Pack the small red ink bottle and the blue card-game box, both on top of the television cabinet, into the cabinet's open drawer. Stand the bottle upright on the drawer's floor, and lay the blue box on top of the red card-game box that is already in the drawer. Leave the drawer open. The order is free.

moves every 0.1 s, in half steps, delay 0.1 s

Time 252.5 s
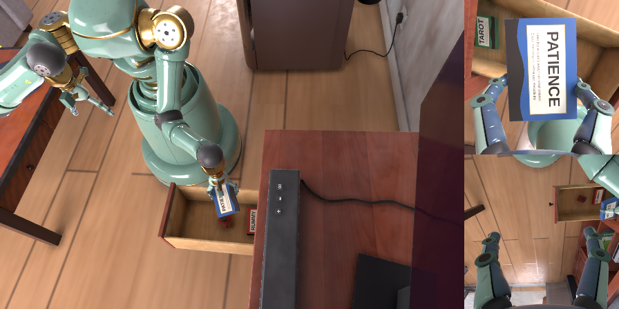C558 R394638371500600500599500487083t500450596i500549597e338622377 L463712343505597477401501486059t500536596i500466597e422687401

L537596501497526500500
L543596500497524500500
L544592499497520500500
L538580499497516500500
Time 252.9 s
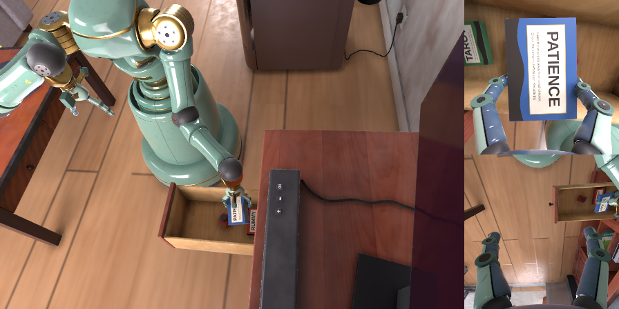C558 R394638371500600500599500487083t500450596i500549597e338622377 L471736343498597475400500508059t500536596i500466597e434691405

L532564502497514500500
L523550503500510500500
L515538504
L506518502
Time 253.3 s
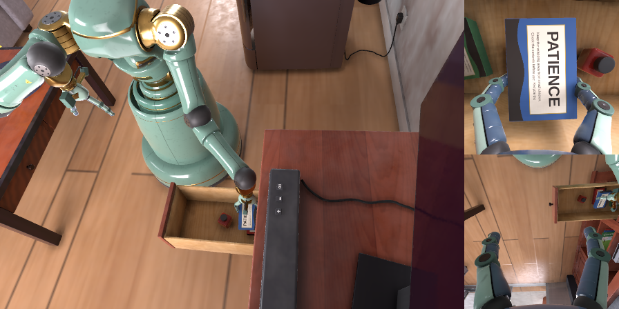C558 R394638371500600500599500487083t500450596i500549597e338622377 L477750343495597475401500517059t500536596i500466597e444691404

hold
hold
hold
L499498502
L503506500
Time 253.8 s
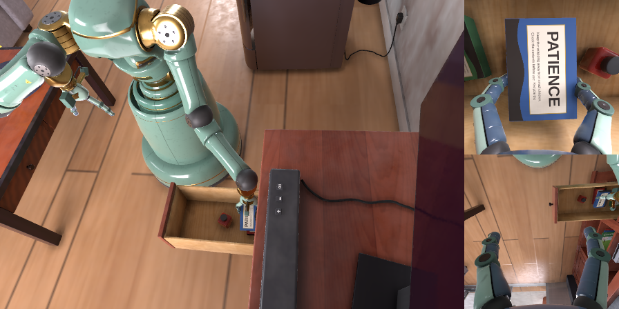C558 R394638371500600500599500487083t500450596i500549597e338622377 L478752343495597475401500517059t500536596i500466597e446691403

L508518499498496499500
L512526497498494499500
L514528498
L510526500
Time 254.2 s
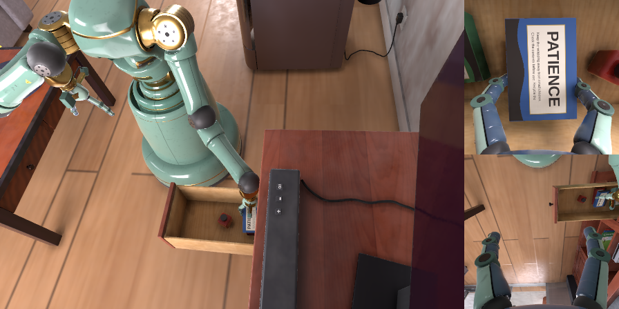C558 R394638371500600500599500487083t500450596i500549597e338622377 L480757342497597474401500514059t500536596i500466597e448690402

L505520504
L501514506
L501512506
L501508506
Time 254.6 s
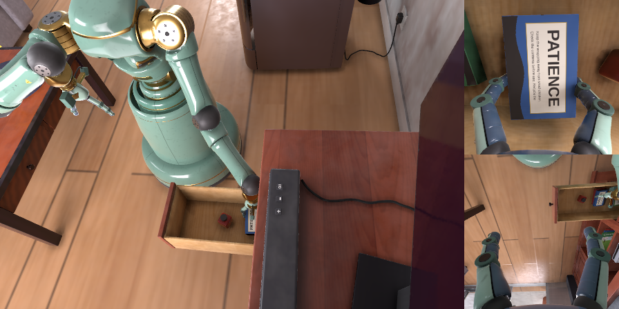C558 R394638371500600500599500487083t500450596i500549597e338622377 L481761343497597474401500514059t500536596i500466597e452688400

L501504506
L499502504
hold
hold
